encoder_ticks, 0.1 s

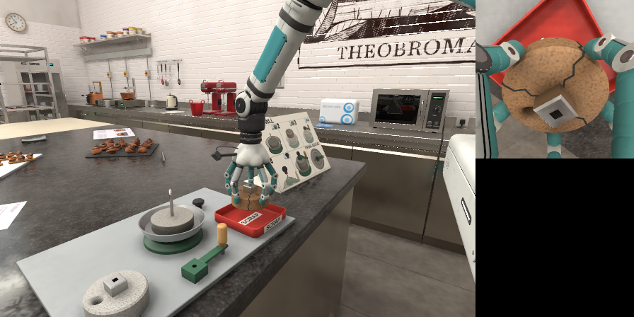R joints 20 46 96 0 38 78, 590 -191 100, 0 0 -100, -15 -99 0, 103, tips 0 -60 147, 56 -19 148, 36 48 147, -36 47 147, -55 -18 147. Torso joints 867. Camera 229 457 411, 51 -82 -27, -85 -53 -1
2276,2577,3137,2053,2477,2939,103,0,-60,147,56,-19,148,36,48,147,-36,47,147,-55,-18,147,867

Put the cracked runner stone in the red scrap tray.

2278,2595,3134,2052,2462,2937,88,0,-48,146,41,-17,146,25,36,146,-25,37,146,-42,-14,145,868
